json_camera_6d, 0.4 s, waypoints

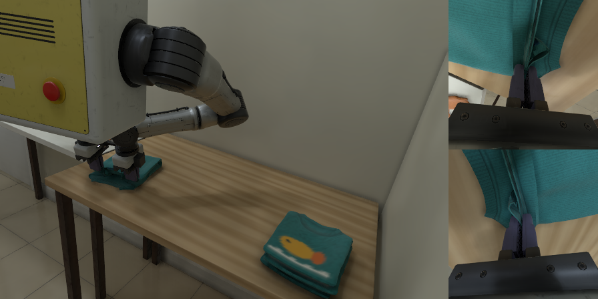R -299 84 957, -5 80 60, 31 -56 77, 4. L -428 53 986, -5 80 60, -31 56 -77, 4. Base. Camera 533, 12 -91 -40
{"right": {"position": [-0.299, 0.084, 0.957], "rotation": [-0.950, -0.222, 0.218, 0.307, -0.559, 0.770], "gripper": 0.004}, "left": {"position": [-0.428, 0.053, 0.986], "rotation": [0.951, 0.224, -0.215, -0.306, 0.557, -0.772], "gripper": 0.004}, "base": [0.000, 0.000, 0.000]}

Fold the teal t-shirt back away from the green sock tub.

{"right": {"position": [-0.300, 0.089, 0.956], "rotation": [-0.951, -0.222, 0.217, 0.307, -0.576, 0.758], "gripper": 0.012}, "left": {"position": [-0.430, 0.058, 0.986], "rotation": [0.952, 0.221, -0.211, -0.302, 0.573, -0.762], "gripper": 0.019}, "base": [0.000, 0.000, 0.000]}
